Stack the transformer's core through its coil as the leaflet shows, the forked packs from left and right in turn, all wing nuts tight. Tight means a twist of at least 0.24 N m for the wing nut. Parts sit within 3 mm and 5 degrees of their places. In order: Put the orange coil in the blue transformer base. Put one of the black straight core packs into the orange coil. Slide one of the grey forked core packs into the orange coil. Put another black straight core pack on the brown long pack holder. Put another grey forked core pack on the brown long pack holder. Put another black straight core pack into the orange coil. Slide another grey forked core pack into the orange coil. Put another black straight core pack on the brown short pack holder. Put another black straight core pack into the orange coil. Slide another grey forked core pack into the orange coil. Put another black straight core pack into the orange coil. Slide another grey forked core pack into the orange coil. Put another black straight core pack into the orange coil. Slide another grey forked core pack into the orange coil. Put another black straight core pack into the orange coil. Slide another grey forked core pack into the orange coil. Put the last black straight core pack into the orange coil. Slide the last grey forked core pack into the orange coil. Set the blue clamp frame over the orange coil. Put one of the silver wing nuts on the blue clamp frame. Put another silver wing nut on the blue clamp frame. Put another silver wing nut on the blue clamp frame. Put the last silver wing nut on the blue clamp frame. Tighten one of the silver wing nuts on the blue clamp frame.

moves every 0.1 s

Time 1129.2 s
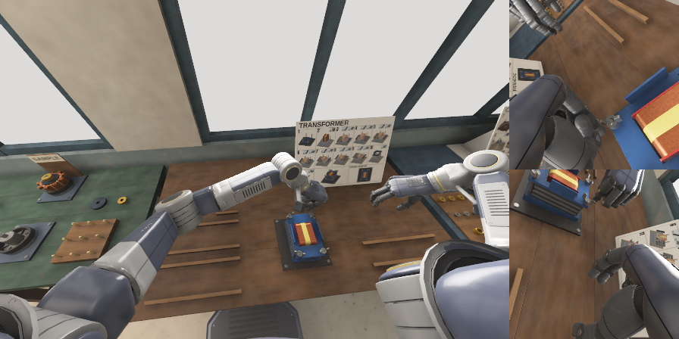C550 R613630324500600500403500526060t515509624i524584625m506585625r490541566l478539559e617595251 L550640327499600500400499499000t521456580i518456623m506456575r490460566l478461560e452602303

L506501499i499494502
L506501498
L505501497i498493502
L504501496i498492502
L504501495
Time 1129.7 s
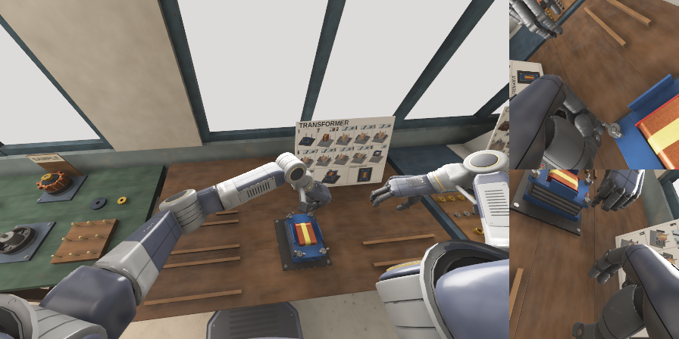C550 R613630324500600500403500526060t515509624i524584625m506585625r490541566l478539559e617595251 L553640326499600500400499499000t521456580i517453624m506456575r490460566l478461560e455601303

L504501495i498492502
L503500494i498492502
L502500494
L501501493
L500501494i499497501
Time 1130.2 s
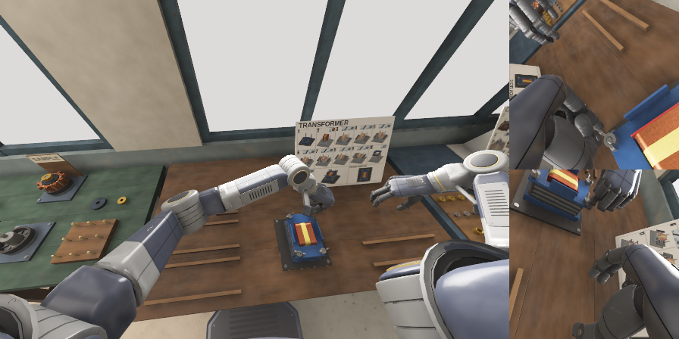C550 R613630324500600500403500526060t515509624i524584625m506585625r490541566l478539559e617595251 L554641324499600500400499499000t521456580i516448626m506456575r490460566l478461560e455601303

L499501494i500502500
L499501493i501503499
L498500494i501505499e498498502
L496500495
L496500495
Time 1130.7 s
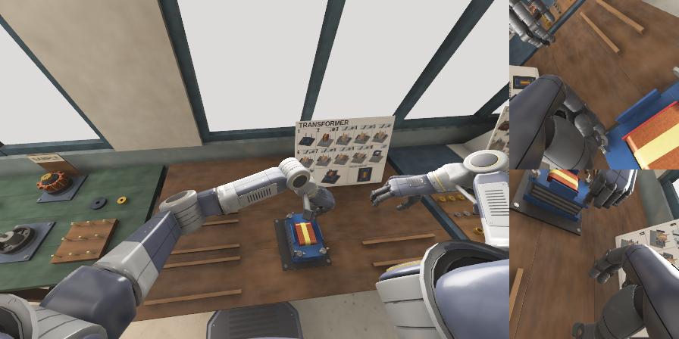C550 R613630324500600500403500526060t515509624i524584625m506585625r490541566l478539559e617595251 L554640321499600500400499499000t521456580i517452625m506456575r490460566l478461560e454602303

L496501494
L495501495
L494501496
L494501497
L494500497
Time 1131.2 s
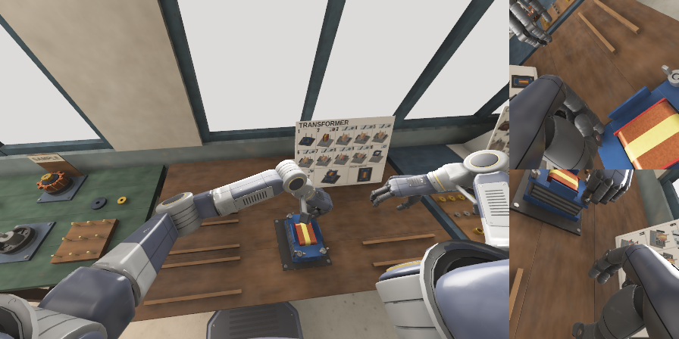C550 R613630324500600500403500526060t515509624i524584625m506585625r490541566l478539559e617595251 L551641319499600500400499499000t521456580i517452625m506456575r490460566l478461560e452603302

L493500498
L493501499
L494501500
L494500501
L494500501
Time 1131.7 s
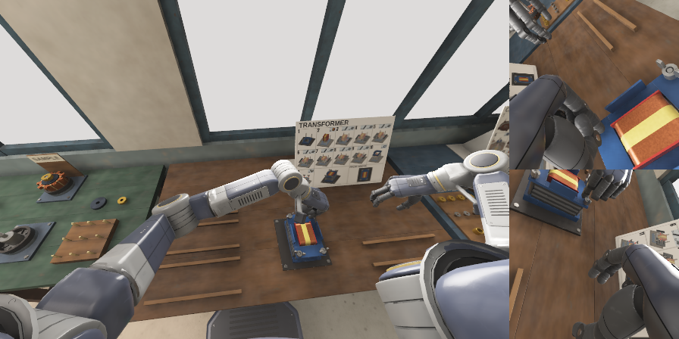C550 R613630324500600500403500526060t515509624i524584625m506585625r490541566l478539559e617595251 L548640320499600500400499499000t521456580i517452625m506456575r490460566l478461560e449604302

L495501503i500502499
L495501504
L495501506
L495500507i500502499
L496500507i500501500
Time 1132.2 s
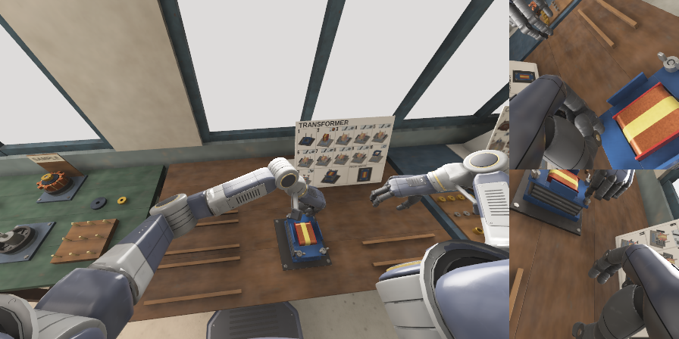C550 R613630325500600500403500526060t515509624i524584625m506585625r490541566l478539559e617595251 L546640322499600500400499499000t521456580i517453624m506456575r490460566l478461560e448604302

L498501507i500503499
L499501506i500501500
L501500506i500499500
L502500506
L503500505i499497501
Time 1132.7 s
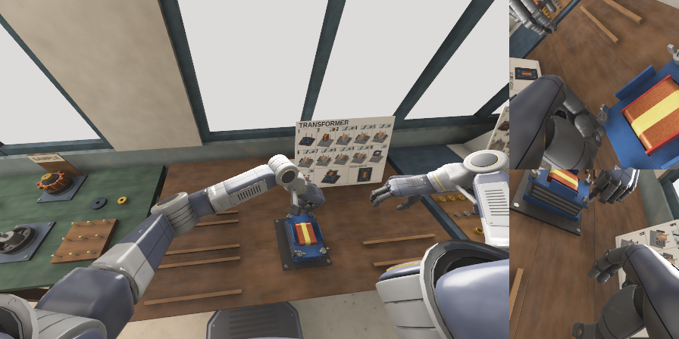C550 R613630325500600500403500526060t515509624i524584625m506585625r490541566l478539559e617595251 L547641325499600500400499499000t521457580i518456623m506456575r490460566l478461560e449603302

L503500504i499494502
L503500504
L504501503i499496501
L505501502i499495501
L505501501
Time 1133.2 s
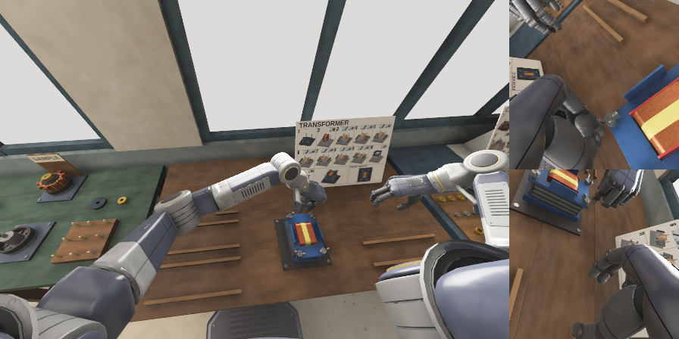C550 R613630324500600500403500526060t515509624i524584625m506585625r490541566l478539559e617595251 L549641327499600500400499499000t521456580i518455623m506456575r490460566l478461560e451602303

L506500500i499495502
L506500498
L506500497i499494502
L505500497i499493502
L504500496
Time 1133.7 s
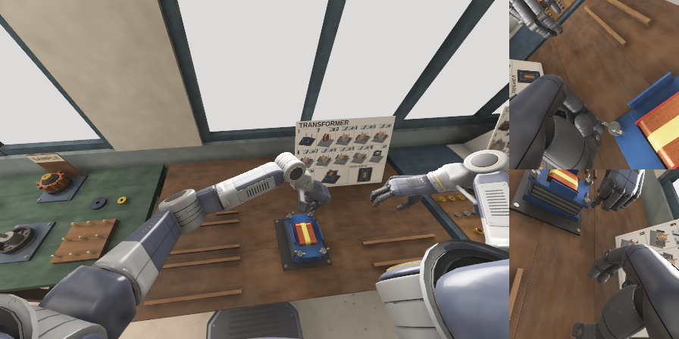C550 R613630324500600500403500526060t515509624i524584625m506585625r490541566l478539559e617595251 L552640327499600500400499499000t521456580i517451625m506456575r490460566l478461560e454601303

L504501495i499496501
L503501494
L502501494
L502501494
L502501494
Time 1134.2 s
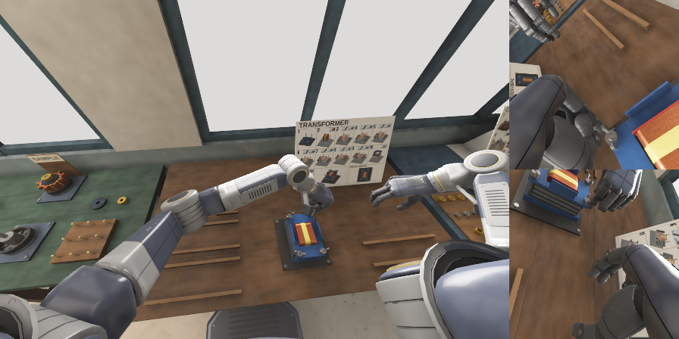C550 R613630324500600500403500526060t515509624i524584625m506585625r490541566l478539559e617595251 L554641325499600500400499499000t521456580i517450625m506456575r490460566l478461560e455601303

L501501493e500497502
L500500492i500499500
L498500493
L496501494
L496501495i500501500
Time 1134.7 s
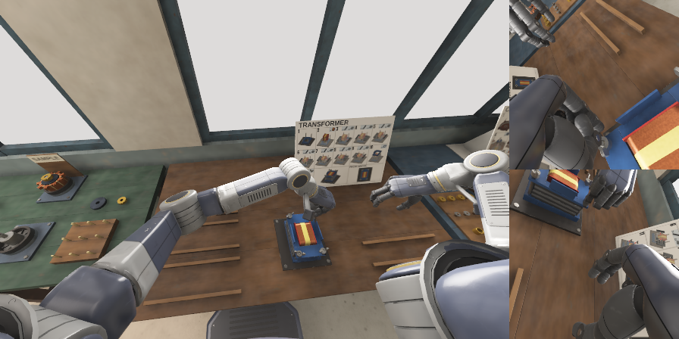C550 R613630324500600500403500526060t515509624i524584625m506585625r490541566l478539559e617595251 L554641321499600500400499499000t521456580i517450625m506456575r490460566l478461560e454602303

L496500495i500501500
L495500495
L495500495i500501500
L495500496
L494501497
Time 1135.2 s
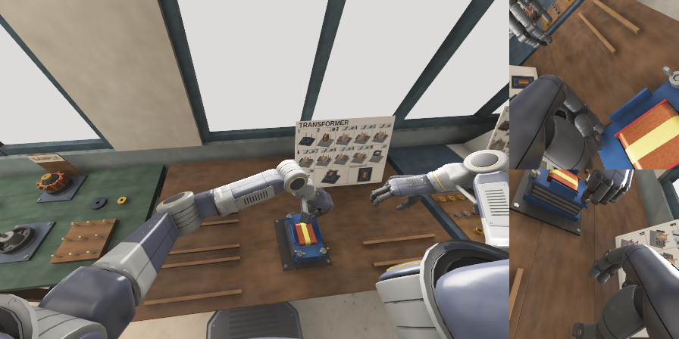C550 R613630324500600500403500526060t515509624i524584625m506585625r490541566l478539559e617595251 L552640319499600500400499499000t521456580i517452625m506456575r490460566l478461560e452603302

L494501497
L494500498
L493500499
L493501500
L494501501
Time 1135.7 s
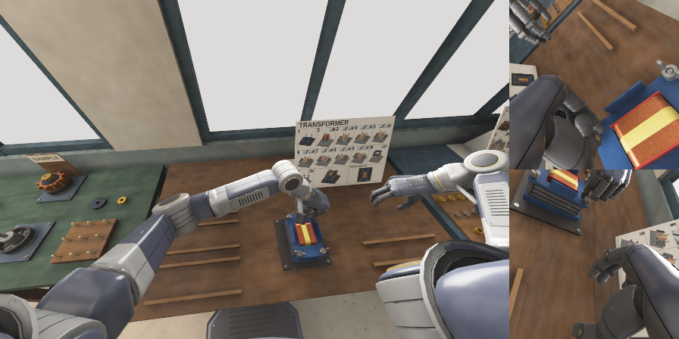C550 R613630324500600500403500526060t515509624i524584625m506585625r490541566l478539559e617595251 L549641319499600500400499499000t521456580i517452625m506456575r490460566l478461560e449604302

L495501502i500501500
L496501502
hold
L498500501
hold
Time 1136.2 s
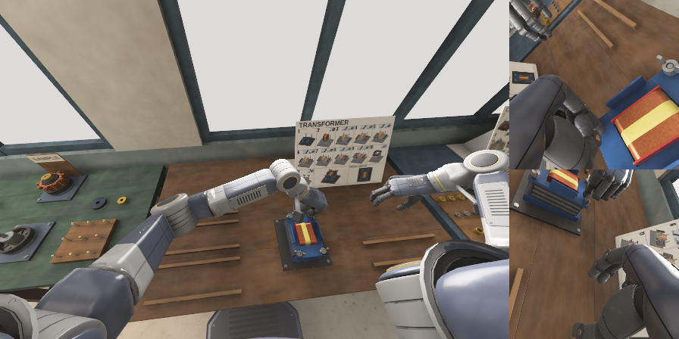C550 R613630325500600500403500526060t515509624i524584625m506585625r490541566l478539559e617595251 L547641320499600500400499499000t521456580i517453624m506456575r490460566l478461560e448604302

hold
L498500499
L496501501
L495501502
L496501503i500498501
L497501505
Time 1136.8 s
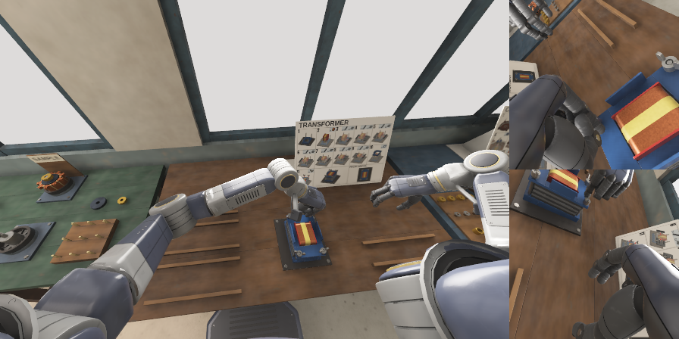C550 R613630324500600500403500526060t515509624i524584625m506585625r490541566l478539559e617595251 L546641321499600500400499499000t521456580i517453624m506456575r490460566l478461560e447604302

L498501506
L499501506
L500500507i499499500
L502500507
L503500506
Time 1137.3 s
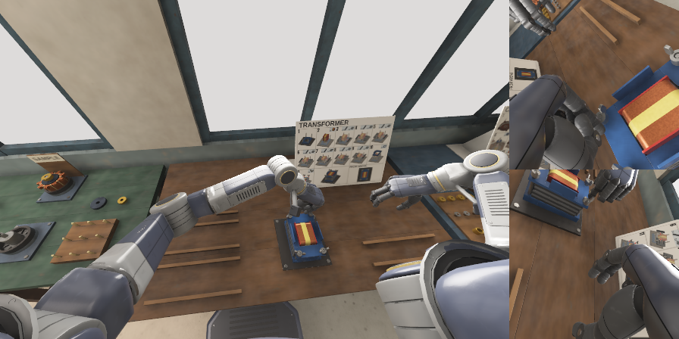C550 R613630325500600500403500526060t515509624i524584625m506585625r490541566l478539559e617595251 L546641324499600500400499499000t521456580i518455623m506456575r490460566l478461560e449603302

L504500505
L504501504
L505501503
L506501502
L506501500i499495502
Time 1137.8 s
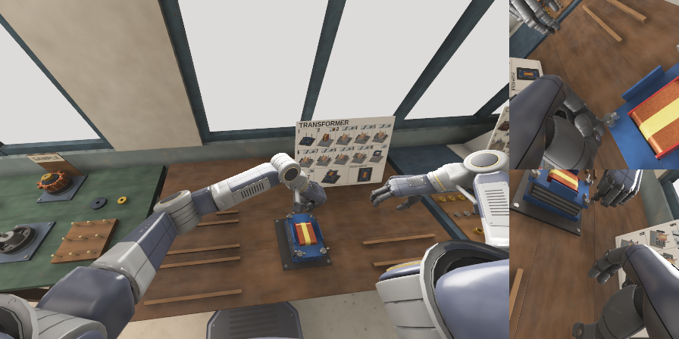C550 R613630325500600500403500526060t515509624i524584625m506585625r490541566l478539559e617595251 L549641327499600500400499499000t521456580i518456623m506456575r490460566l478461560e451602303

L506501499
L506501499
L506500497i499495502
L506500496
L506500495i499495501
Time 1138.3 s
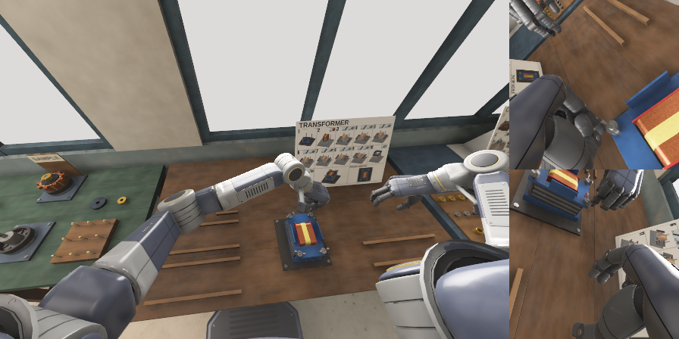C550 R613630324500600500403500526060t515509624i524584625m506585625r490541566l478539559e617595251 L552641326499600500400499499000t521456580i517453624m506456575r490460566l478461560e454601303

L504500495
hold
Li499495501
L500500498
Li499494502
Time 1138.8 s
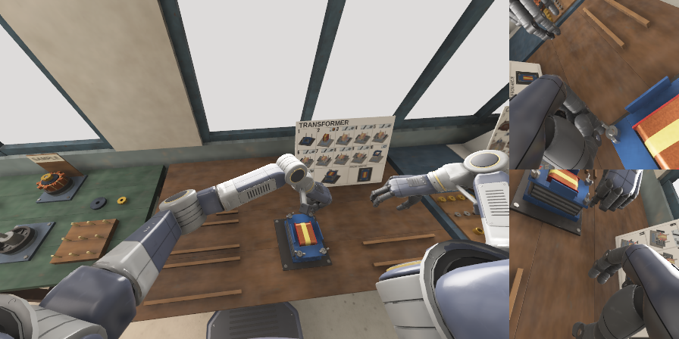C550 R613630324500600500403500526060t515509624i524584625m506585625r490541566l478539559e617595251 L553641326499600500400499499000t521456580i517453624m506456575r490460566l478461560e454601303

L501500497
L503500496
L503501495
L501501495
L500501494
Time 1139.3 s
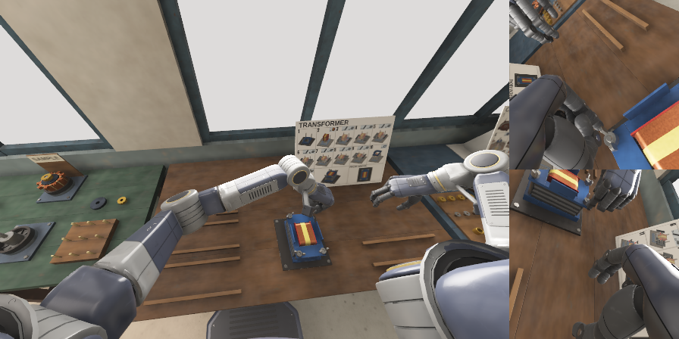C550 R613630324500600500403500526060t515509624i524584625m506585625r490541566l478539559e617595251 L554641324499600500400499499000t521456580i516447626m506456575r490460566l478461560e455601303

L499501493i500502499
L499500493i500503499
L498500494i500502500
L497501494i500503499e497498501
L496501494
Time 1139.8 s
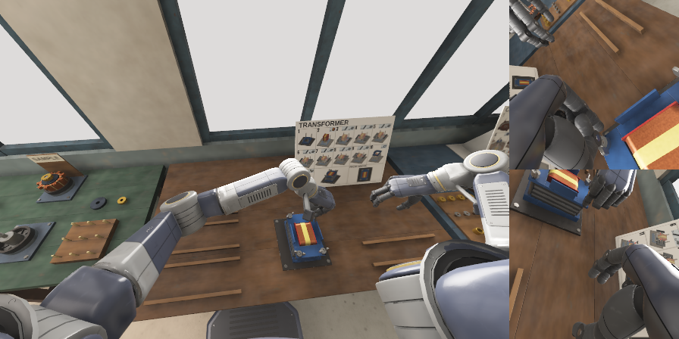C550 R613630324500600500403500526060t515509624i524584625m506585625r490541566l478539559e617595251 L554641321499600500400499499000t521456580i517450625m506456575r490460566l478461560e454602303

L495500494i500502499
L495500495
L495500496
L496501497i500498501
L497501497i500498501
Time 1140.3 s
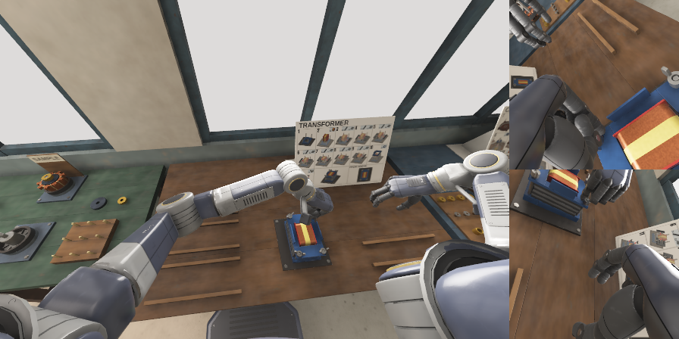C550 R613630324500600500403500526060t515509624i524584625m506585625r490541566l478539559e617596251 L552641319499600500400499499000t521456580i518454624m506456575r490460566l478461560e452603302

hold
hold
hold
L500499500
L500497500
L500495499
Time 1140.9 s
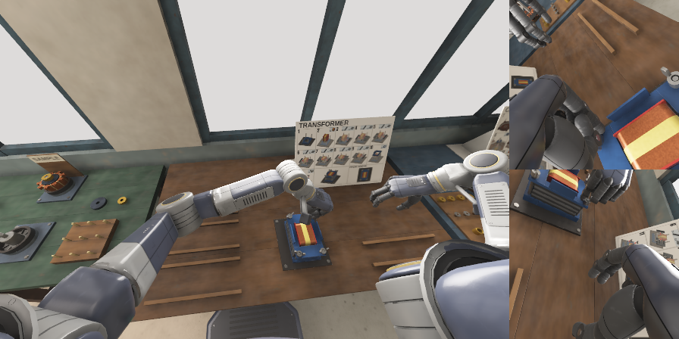C550 R613630324500600500403500526060t515509624i524584625m506585625r490541566l478539559e617595251 L552640319499600500400499499000t521456580i518452624m506456575r490460566l478461560e452603302

L499494498
L497493498
L494492499
L491493498
L487495498
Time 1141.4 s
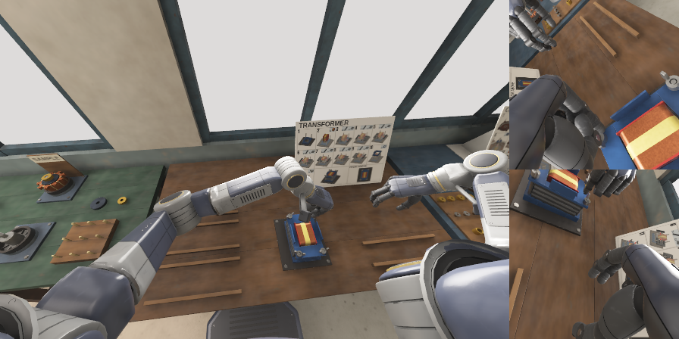C550 R613630324500600500403500526060t515509624i524584625m506585625r490541566l478539559e617595251 L550636319500600500400500499000t521456580i518452624m506456575r490460566l478461560e450602303

L482497498
L479499497
L478500496
L477501497e482503497
L480502497e484502497
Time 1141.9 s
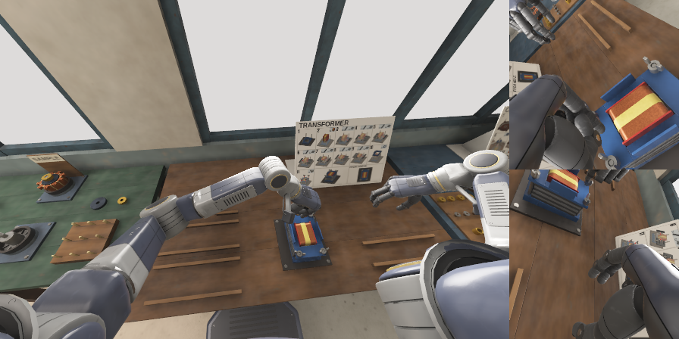C550 R613630324500600500403500526060t515509624i524584625m506585625r490541566l478539559e617595251 L539635318500600500400500499000t521456580i518452624m506456575r490460566l478461560e441605301

L483501497e487502497
L488501497
L492501498
L495501499
hold
